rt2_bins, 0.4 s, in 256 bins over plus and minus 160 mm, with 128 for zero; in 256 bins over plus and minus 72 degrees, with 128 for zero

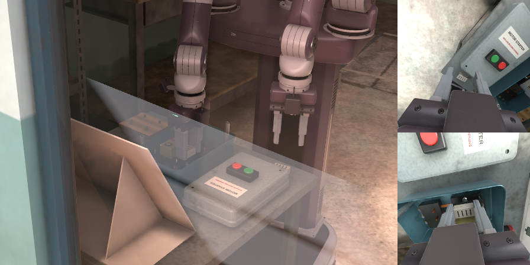R 502 -43 73, 0 -1 -100, 98 -20 0, 39. L 458 183 145, 0 0 -100, 32 -95 0, 43. Base. Camera 1706 578 827, -79 -39 -46, -45 89 2

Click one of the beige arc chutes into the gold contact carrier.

0 128 128 134 128 128 128 107 128 128 128 128 128 128 138 128 128 128
